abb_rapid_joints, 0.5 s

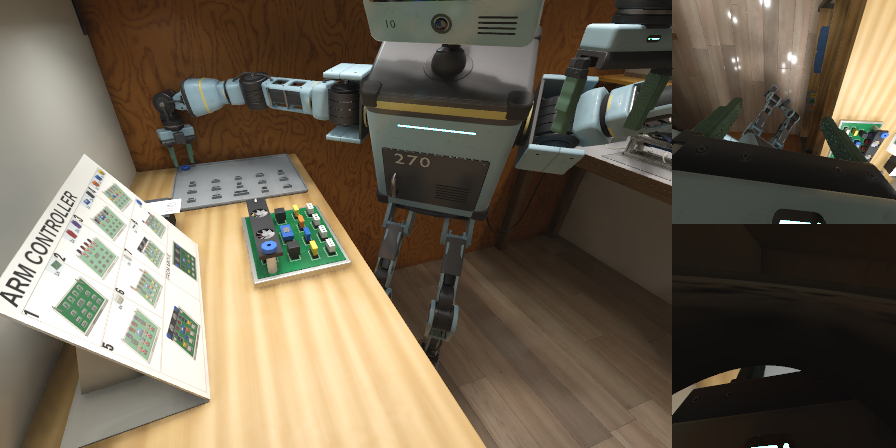R joints 117 106 -99 42 -80 82 -125, 107 -870 840, -1 0 -100, -87 50 0, 45. L joints 162 52 -85 114 -49 112 -78, 354 242 1160, 0 0 -100, 52 -86 0, 110. Torso joints 354. Base. Camera 938 73 1293, -78 -32 -54, -38 92 0
T_ROB_R: MoveAbsJ [117.1,106.3,-99.4,41.7,-79.9,82.3,-125.4], vmax, fine, tool0;
T_ROB_R: g_MoveTo 45.2;
T_ROB_L: MoveAbsJ [161.8,52.3,-84.7,114.1,-49.3,111.8,-77.6], vmax, fine, tool0;
T_ROB_L: g_MoveTo 110.0;
Set_torso [353.5];
Set_base [0.0,0.0,0.0];

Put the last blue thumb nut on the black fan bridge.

T_ROB_R: MoveAbsJ [117.7,105.8,-102.3,41.1,-78.3,80.9,-125.8], vmax, fine, tool0;
T_ROB_R: g_MoveTo 19.2;
